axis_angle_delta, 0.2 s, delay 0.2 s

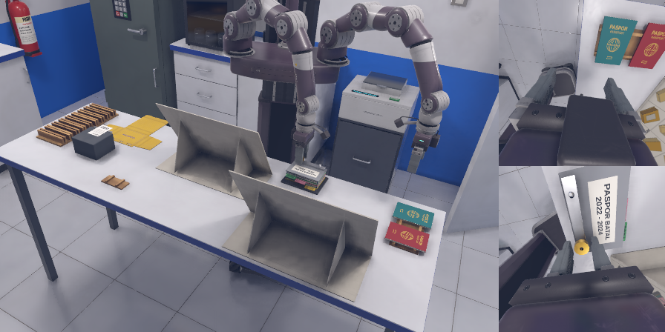R 329 115 76, 0 0 -100, 95 -32 0, 36. L 419 503 170, 0 0 -100, 93 -38 0, 94. Base. Camera 1659 116 915, -82 -12 -56, -17 98 3

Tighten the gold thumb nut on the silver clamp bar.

right position: 0.0 0.1 0.1; rotation: 0.00 0.00 1.00 50.8
left position: 0.0 0.0 0.0
